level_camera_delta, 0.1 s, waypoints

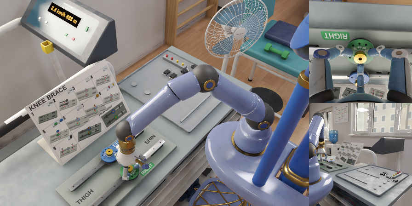R -92 1083 665, 0 100 0, -94 0 -35, 39, tips 0 -28 132, 24 14 132, -24 14 132. Base. Camera 1138, 1 72 69, 100 -1 0

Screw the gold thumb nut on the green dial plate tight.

R501500500500449500500t500500499i500500500m500500500 B500500500
